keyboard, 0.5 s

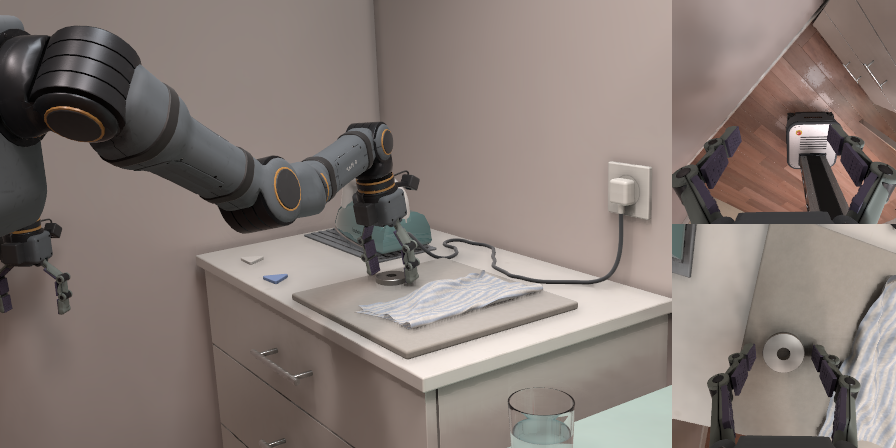R 67 430 1440, 12 98 12, 71 0 -70, 74. L -569 479 1484, 0 100 0, 97 0 -25, 106. Camera 1312, -2 23 97, 100 7 0

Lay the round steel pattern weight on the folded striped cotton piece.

R> x31
